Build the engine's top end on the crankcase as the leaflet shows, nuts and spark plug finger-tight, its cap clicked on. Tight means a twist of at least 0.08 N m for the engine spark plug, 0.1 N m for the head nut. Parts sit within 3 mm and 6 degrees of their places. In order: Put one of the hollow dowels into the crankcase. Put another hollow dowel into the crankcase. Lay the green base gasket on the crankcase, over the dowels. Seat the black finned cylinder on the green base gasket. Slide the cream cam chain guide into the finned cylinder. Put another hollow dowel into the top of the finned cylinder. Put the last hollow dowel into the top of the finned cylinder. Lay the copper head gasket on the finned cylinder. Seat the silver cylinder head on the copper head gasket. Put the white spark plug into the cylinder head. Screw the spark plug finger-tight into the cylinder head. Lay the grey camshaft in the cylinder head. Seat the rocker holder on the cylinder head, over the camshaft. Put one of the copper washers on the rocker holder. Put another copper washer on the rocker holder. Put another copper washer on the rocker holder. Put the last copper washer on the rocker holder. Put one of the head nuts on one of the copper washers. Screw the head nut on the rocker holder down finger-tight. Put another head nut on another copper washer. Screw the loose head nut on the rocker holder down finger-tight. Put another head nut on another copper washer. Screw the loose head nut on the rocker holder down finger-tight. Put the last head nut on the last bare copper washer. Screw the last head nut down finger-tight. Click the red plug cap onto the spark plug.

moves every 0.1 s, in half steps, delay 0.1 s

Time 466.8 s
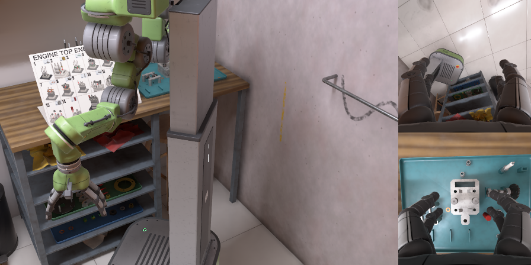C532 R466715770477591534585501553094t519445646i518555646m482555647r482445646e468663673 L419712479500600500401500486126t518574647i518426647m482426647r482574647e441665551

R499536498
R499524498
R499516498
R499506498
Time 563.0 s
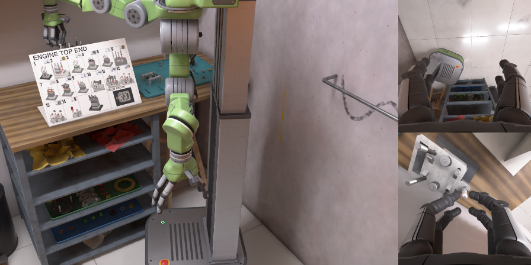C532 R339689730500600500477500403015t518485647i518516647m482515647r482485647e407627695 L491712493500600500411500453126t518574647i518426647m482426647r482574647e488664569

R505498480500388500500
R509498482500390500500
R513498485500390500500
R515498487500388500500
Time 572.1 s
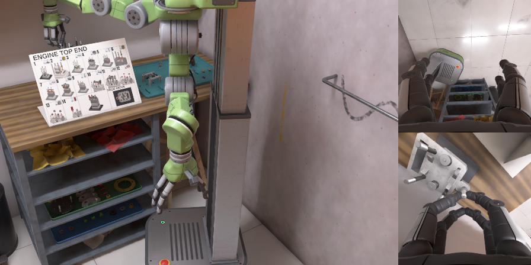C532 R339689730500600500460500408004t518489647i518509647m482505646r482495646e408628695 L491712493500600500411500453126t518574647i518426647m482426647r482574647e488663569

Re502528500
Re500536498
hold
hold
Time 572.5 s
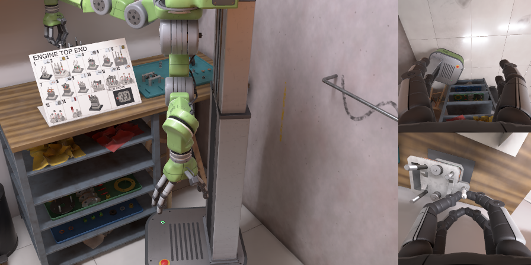C532 R339689732500600500437500423004t518489647i518510647m482505646r482495646e408629696 L491712493500600500411500453126t518574647i518426647m482426647r482574647e488663569

hold
Rt500512495i499482492m500486493r500514493
Rt500504499i500495498m500496498r500504498
Rt500499500i500501500m500501500r500499500
Rt500499500i500501500m500501500r500499500
Rt500498500i500501500m500502500r500499500
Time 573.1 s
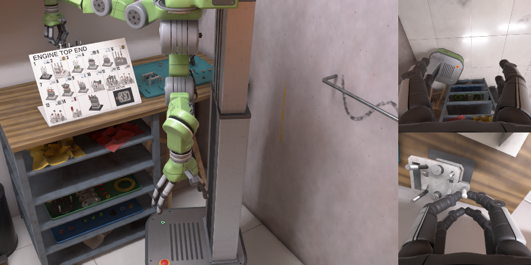C532 R339689732500600500437500422008t518488647i518512648m482507646r482493646e408629696 L491712493500600500411500453126t518574647i518426647m482426647r482574647e488663569

Rt500497500i500501500m500502500r500498500
Rt500496500i500504499m500506500r500494500
Rt500498499m500506500r500493500
Rt500499500
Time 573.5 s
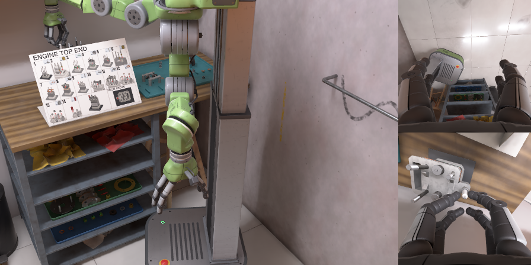C532 R340689732500600500437500422014t518485647i518514647m482511646r482490646e408629696 L491712493500600500411500453126t518574647i518426647m482426647r482574647e488663569

Ri500501500m500504501r500496501
R502498496502490500500
R499498490500450500500i500499500
R497498484500412500500r500499500
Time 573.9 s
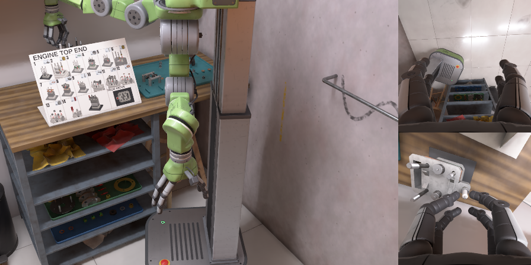C532 R340689732501600501443501418016t518484647i518516647m482515647r482485647e408630696 L491712493500600500411500453126t518574647i518426647m482426647r482574647e488663569

R497496482500392500500
R503500480500388500500
R505498480500388500500
R507498482500388500500
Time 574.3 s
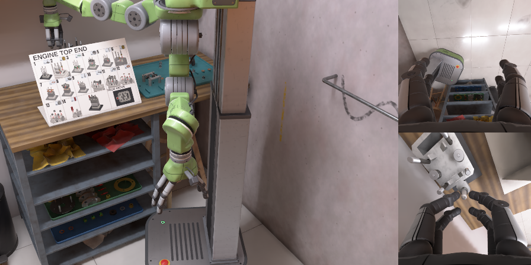C532 R339689728500600500507500400015t518484647i518516647m482515647r482485647e408633694 L491712493500600500411500453126t518574647i518426647m482426647r482574647e488663569

R511496485500388500500
R515498487500390500500
R517498489500388500500
R518498491500388500500
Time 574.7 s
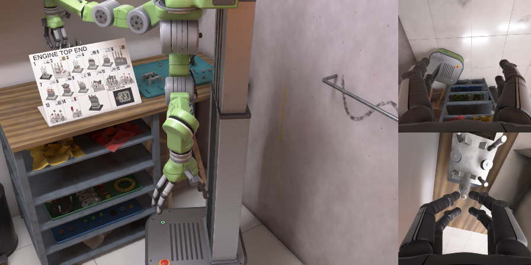C532 R341689725500600501584500445015t518484647i518516647m482515647r482484647e409640692 L491712493500600500411500453126t518574647i518426647m482426647r482574647e488663569

R518498495500388498500
R518498497500400498500
R514500499498440500500i500502500
R506498500500478500500
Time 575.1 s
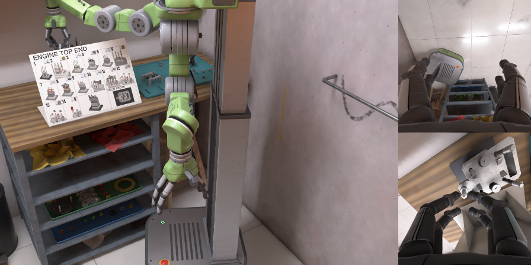C532 R344689724500600501599500517015t518484647i518515647m482515647r482484647e411645691 L491712493500600500411500453126t518574647i518426647m482426647r482574647e488663569

hold
hold
hold
hold
hold
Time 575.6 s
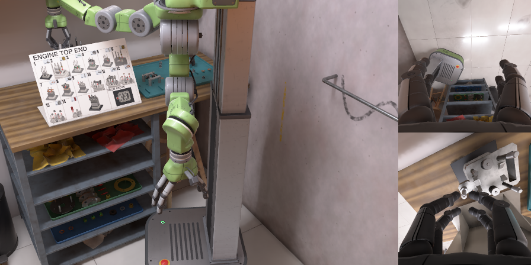C532 R344689724500600501598500521016t518484647i518516646m482515647r482484647e411645692 L491712493500600500411500453126t518574647i518426647m482426647r482574647e488663569

R502498498
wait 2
Rt500501500m500499500r500501500
Rt500506500i500495500m500494500r500505500
hold
Rt500506500m500494500r500505500
Rt500501500i500495500m500494500r500506500
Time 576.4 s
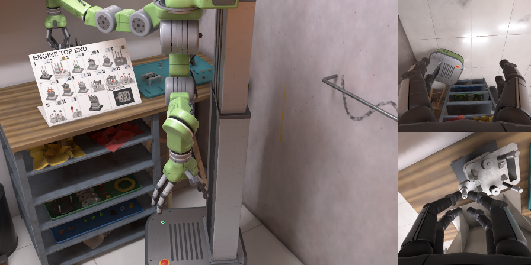C532 R344689724500600501598500521008t518488647i518513647m482511647r482488647e411645691 L491712493500600500411500453126t518574647i518426647m482426647r482574647e488663569

Ri500500499m500494500r500505500
Rr500506500
Rt500507497i500493497m500494497r500505497
Rt500513494i500484493m500486492r500513492
R498498498500528500500t500519491i500477489m500479487r500521487
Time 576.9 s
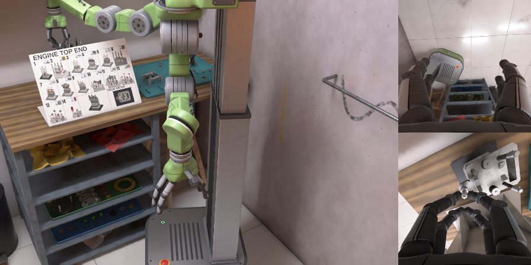C532 R344689724500600501598500521008t518489647i518512646m482506647r482493647e411645691 L491712493500600500411500453126t518574647i518426647m482426647r482574647e488663569

R492498500500572500500i500477489m500479487
R488498501500602502500m500480488
R488498503500612502500t501517492
R488498507500614500500
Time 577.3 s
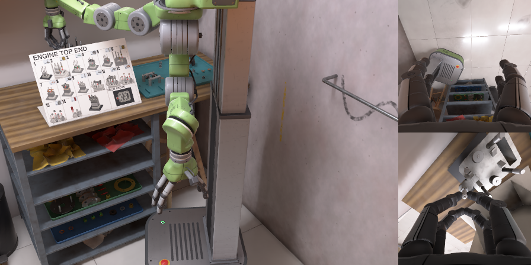C532 R342689724500600500597500478004t518490647i518511646m482504645r482494645e410642692 L491712493500600500411500453126t518574647i518426647m482426647r482574647e488663569

R490498509500612500500
R493498512500612500500
R497498514502612502500
R499498514502612502500
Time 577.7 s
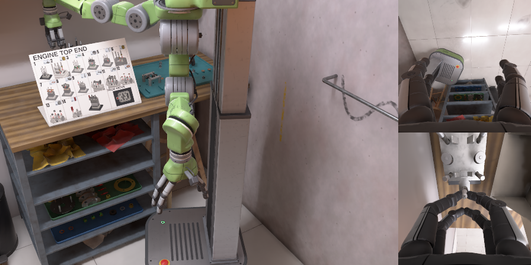C532 R339689727501600500550500413004t518490647i518510646m482504645r482494645e408634693 L491712493500600500411500453126t518574647i518426647m482426647r482574647e488663569

R503498514500612500500
R507498514500612500500
R509498514500612500500
R509498510500584500500
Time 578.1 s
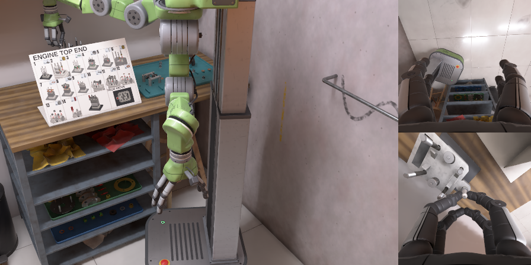C532 R339689730500600500470500405004t518490647i518511646m482504645r482494645e408628695 L491712493500600500411500453126t518574647i518426647m482426647r482574647e488663569

R506498502500540502500
R504498498
hold
Rt500516492m500481489
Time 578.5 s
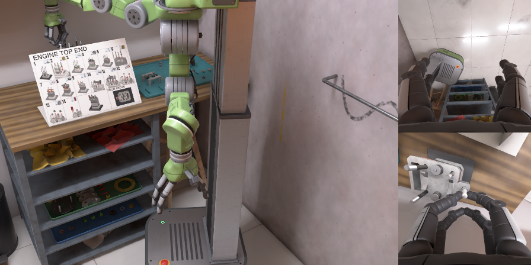C532 R339689732500600500436500423004t518490647i518511646m482504645r482494645e408626696 L491712493500600500411500453126t518574647i518426647m482426647r482574647e488663569

Rt500508497i500489496m500491496r500510496
Rt500499500i500500501m500500501r500500501
Ri500501500m500501500r500499500
Rt500499500i500502500m500501500r500498500
Rt500499499i500502499m500501499r500498499
Rt500497499i500503499m500503499r500497499
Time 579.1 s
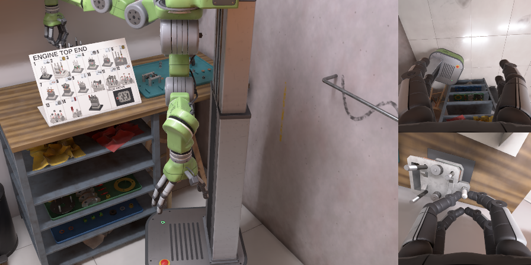C532 R339689732500600500437500422009t518488647i518513647m482506646r482492646e408626696 L491712493500600500411500453126t518574647i518426647m482426647r482574647e488663569

Rt500495499i500505500m500508500r500495500
Rt500497500i500503501r500495501
Ri500501501m500506501r500495501
hold
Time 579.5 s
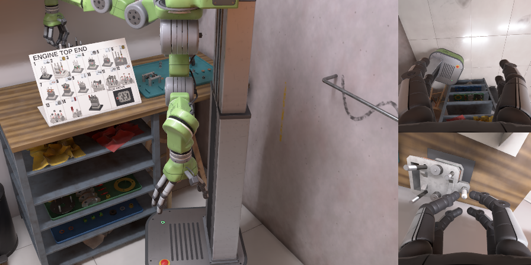C532 R339689732500600500437500422017t518484646i518517646m482513646r482487646e408626696 L491712493500600500411500453126t518574647i518426647m482426647r482574647e488663569

R500496496500472500500i500499500m500502500e496516498 Le500498500
R497498490500428500500
R497498484500398500500m500501500
R499496480502388500500
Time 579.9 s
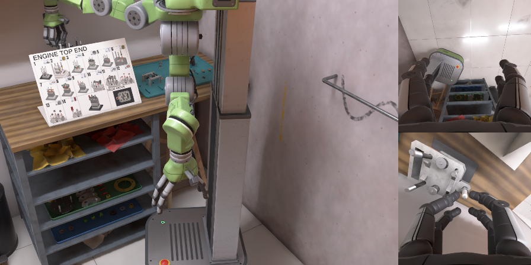C532 R339689730500600500466500406016t518484647i518516647m482515646r482485646e408629696 L491712493500600500411500453126t518574647i518426647m482426647r482574647e488663569

R503498478502388500500
R507498480500388500500
R511498483500388498500
R513498485500388498500
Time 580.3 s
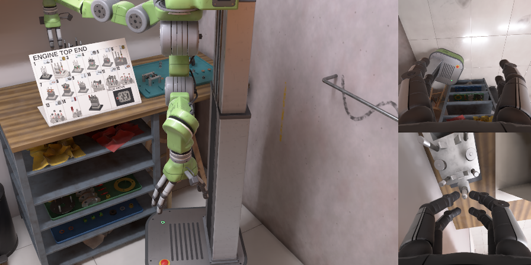C532 R339689727500600500546500411016t518484647i518516647m482515646r482485646e408634693 L491712493500600500411500453126t518574647i518426647m482426647r482574647e488663569

R515498487500388500500
R516498491500388500500
R520498493500390500500
R520498497500390498500
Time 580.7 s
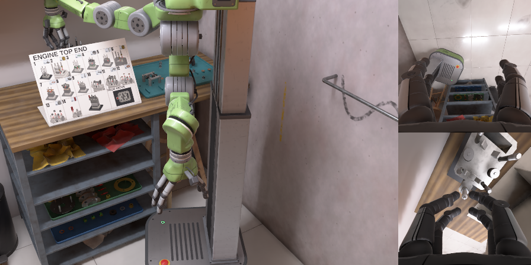C532 R342689724500600501596500474016t518484647i518516647m482515646r482485646e410641692 L491712493500600500411500453126t518574647i518426647m482426647r482574647e488663569

R516500501500418498500
R510500501500460500500
hold
hold
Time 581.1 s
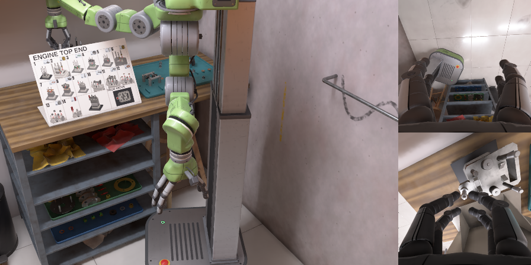C532 R344689724500600501598500521015t518484647i518515647m482515646r482485646e412645691 L491712493500600500411500453126t518574647i518426647m482426647r482574647e488663569

Ri500499500
Rt500505500i500495500m500496500r500505500
hold
Rt500505500i500495500m500496500
Rt500501500i500495500m500495500r500505500
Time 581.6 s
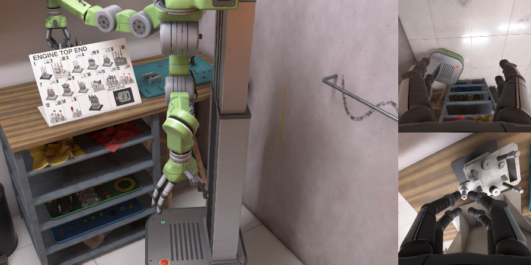C532 R344689724500600501598500521009t518487647i518512647m482513646r482487647e412645691 L491712493500600500411500453126t518574647i518426647m482426647r482574647e488663569

Ri500500499r500505500
R502498498i500500499m500495500r500505500
Rm500495500r500505500
Rt500502500i500498500m500499500r500501500
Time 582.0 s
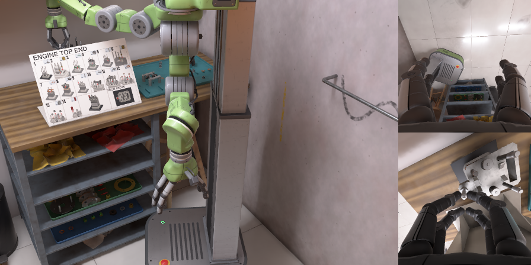C532 R344689724500600501598500521009t518487647i518512647m482508646r482493647e412645691 L491712493500600500411500453126t518574647i518426647m482426647r482574647e488663569

R498498498500528500500t500508497i500489496m500492496r500509496
R492496498500572500500t500513494i500481492m500484491r500517491
R486496499500602500500m500485492r500516491
R486496503500612502500t500513494i500481491m500484492r500517491e488474503
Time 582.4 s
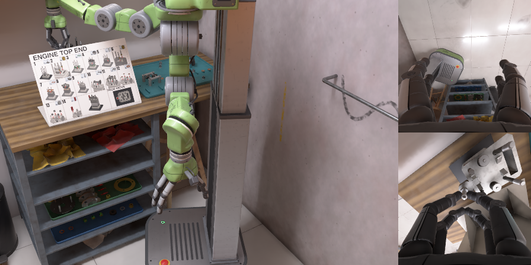C532 R343689724500600500600500497006t518489647i518511646m482506646r482495646e411643691 L491712493500600500411500453126t518574647i518426647m482426647r482574647e488663569

R488496505500612502500t500514493i500479489m500482490r500518489e490474505
R490496509500612502500t500515493i500477488m500480489r500520488e490472507
R491496512502612500500e488470507
R493496514502612500500r500520489
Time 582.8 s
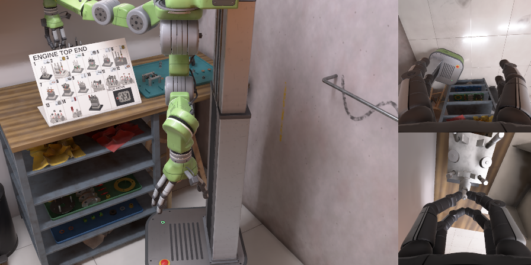C532 R340689726500600500566500425005t518490646i518510646m482506645r482496645e409637693 L491711493500600500412500453126t518574647i518426647m482426647r482574647e488662569

R497496516502612500500
R501496516500612502500
R505496514500612502500e502488508
R509496514500610502500e502496508
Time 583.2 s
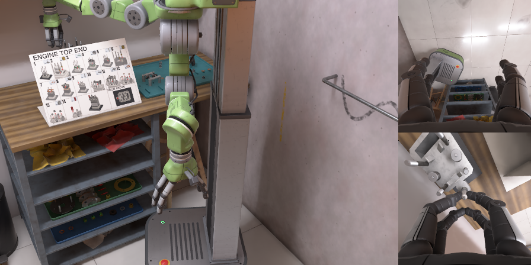C532 R338689729500600500490500401004t518490646i518510646m482506645r482496645e407630695 L491712493500600500412500453126t518574647i518426647m482426647r482574647e488662569

R509496510500582500500e500496504
R506496504500540500500e498496502
hold
Rt501513494i499481491m500483491r500517491
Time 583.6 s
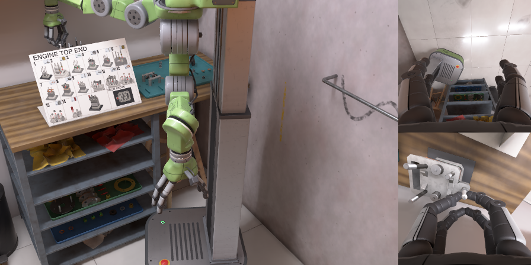C532 R339689732500600500437500422004t518490646i518510646m482506645r482496645e408630696 L491712493500600500412500453126t518574647i518426647m482426647r482574647e488662569

Rt501508496i499488494m500490495r500510495
Rt501506497i499490495m500492496r500508496
hold
R504496498i499490496
Ri499490496
hold
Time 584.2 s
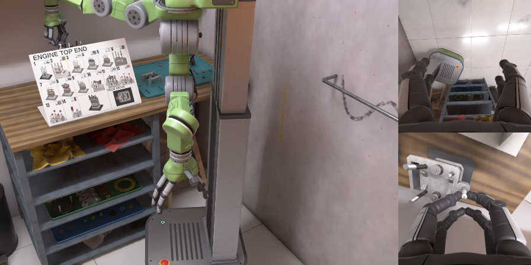C532 R339689732500600500437500422006t518489646i518511646m482506645r482495646e408630696 L491712493500600500411500453126t518574647i518426647m482426647r482574647e488662569

hold
Rt500505498i499492497m500494497r500506497
Rt500501499i500498499m500498499r500502499
Rt500499500i500501500m500501500r500499500
Rt500498500i500501500m500501500r500499500
R504496498t500498500i500502500m500502500r500498500
Rt500497500i500502500m500502500r500498500
Ri500503500m500503500r500497500
Rt500499500
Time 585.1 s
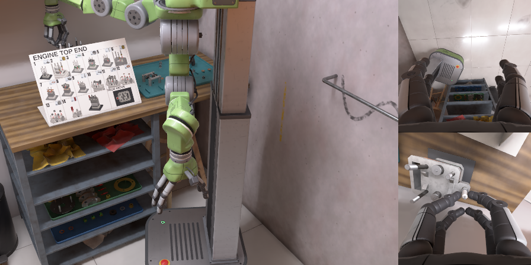C532 R339689732500600500437500422012t518486646i518514647m482509646r482492646e408630696 L491712493500600500411500453126t518574647i518426647m482426647r482574647e488662569

Ri500501500m500505500r500494500
Rr500494500
R502498496502490500500t500499500m500504501
R499498490502450500500r500497501
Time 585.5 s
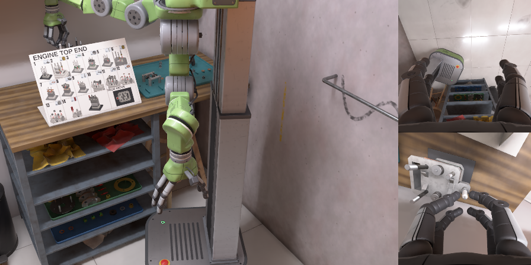C532 R339689732500600500437500422015t518485646i518516647m482513646r482487646e408630696 L491712493500600500411500453126t518574647i518426647m482426647r482574647e488662569

R497498484500410500500
R497498482500392500500
R501498482500388500500
R505498480500388500500
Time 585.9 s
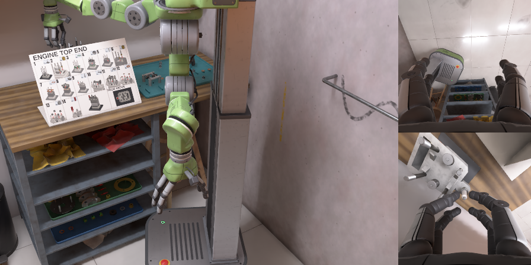C532 R339689730500600500486500401016t518484646i518516647m482515647r482484647e408633695 L491712493500600500411500453126t518574647i518426647m482426647r482574647e488662569

R509498480500388500500
R511496483500388500500
R515498487500388498500
R517498489500390498500
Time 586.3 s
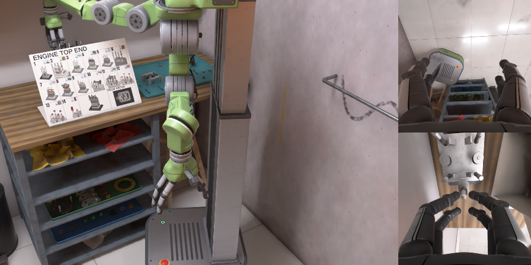C532 R340689726500600500564500423016t518484646i518516647m482515647r482484647e409638693 L491712493500600500411500453126t518574647i518426647m482426647r482574647e488662569

R518498491500388500500
R518498495500388500500
R518498499500400500500
R514500501500440500500
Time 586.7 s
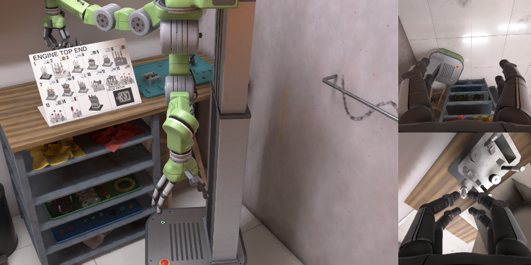C532 R343689724500600501600500494014t518484646i518514646m482515647r482484647e411644691 L491712493500600500412500453126t518574647i518426647m482426647r482574647e488662569

R508498500500478500500
hold
hold
hold
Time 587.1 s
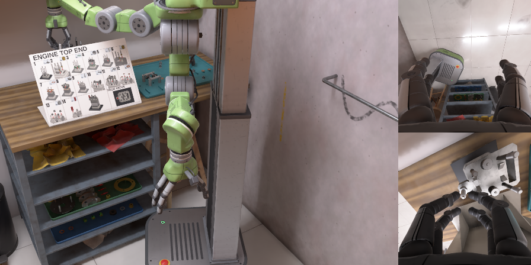C532 R344689725500600500598500521015t518484646i518515647m482515647r482484647e412646692 L491712493500600500411500453126t518574647i518426647m482426647r482574647e488662569

R502498498
R502498498
hold
R502498498
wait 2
R502498498i500499500m500499500r500501500
Rt500505500i500495500m500495500r500506500
hold
Ri500495500m500495500r500506500
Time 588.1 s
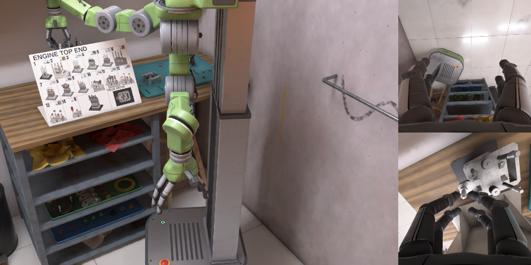C532 R344689724500600500598500521013t518485646i518514647m482514647r482486647e411646692 L491712493500600500411500453126t518574647i518426647m482426647r482574647e488662569

Rt500499500i500495500m500495500r500506500
Rt500499500i500499500m500495500r500506500
Rm500495500
Rt500506498i500493497m500495497r500506497
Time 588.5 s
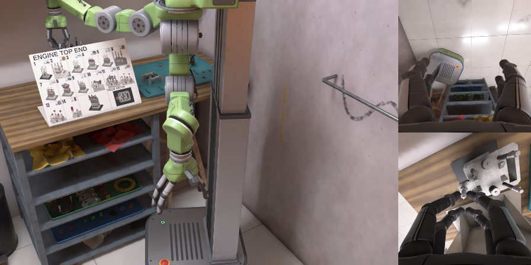C532 R344689724500600500598500521009t518486647i518511647m482508647r482493647e411646692 L491712493500600500411500453126t518574647i518426647m482426647r482574647e488662569

Rt500512495i500484493m500487493r500514492
R496498498500528500500t500517492i500476488m500480488r500521487
R490498498500572500500i500476487m500479488e492486502
R486498501500602500500t500516493e488480503
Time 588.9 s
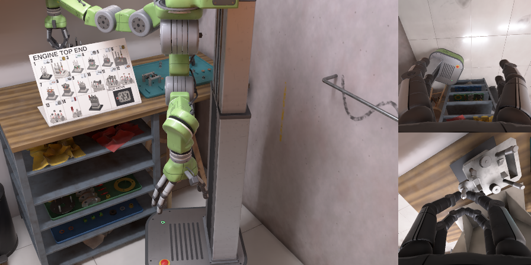C532 R343689724500600500600500506005t518489646i518509647m482506646r482496646e411645692 L491712493500600500411500453126t518574647i518426647m482426647r482574647e488662569

R486498503500612500500i500477488r500520489
R488496507500612500500
R491498512502612502500
R493498514502612502500
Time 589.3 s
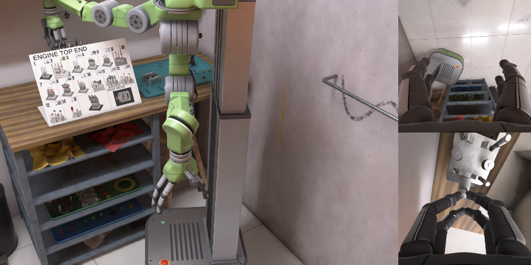C532 R340689725501600500580499440004t518489646i518509646m482506645r482496646e409639692 L491712493500600500411500453126t518574647i518426647m482426647r482574647e488663569

R497498514500612500500
R501498516500612500500
R503498516500612500500
R507498516502612500500e502482508
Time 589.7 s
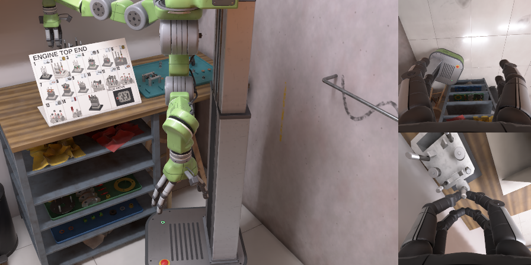C532 R338689729500600500500500400004t518489646i518509646m482506645r482496646e407633694 L491712493500600500411500453126t518574647i518426647m482426647r482574647e488663569

R511498517502610500500e502492506
R511498511500582502500e504492504 Le500502500
R510498504500540500500e502496502
R506498500500510500500e498500500
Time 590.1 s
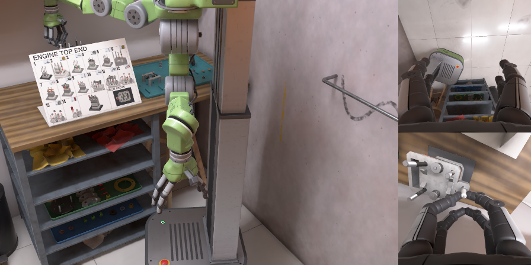C532 R339689732500600500438500422004t518489646i518509647m482506645r482496646e408630696 L491712493500600500411500453126t518574647i518426647m482426647r482574647e488663569

hold
Rt501514493i499478488m500481489r500519489
Rt500507497i500489495m500490495r500509495
Rt499500500i500500501m500500501r500500501
Rt500499500i500501500m500501500r500499500
Rt500498500i500501500m500502500r500499500
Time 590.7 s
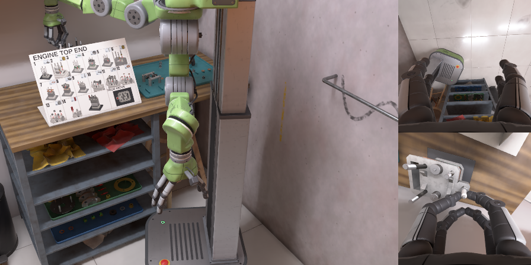C532 R339689732500600500437500423007t517488647i518511647m482507646r482494646e408630696 L491712493500600500411500453126t518574647i518426647m482426647r482574647e488663569

Rt501498500i500501499m500502499r500499499
R504498498t500497499i500502499m500503499r500497499
Rt500497500i500503499m500503500
Rt500499500
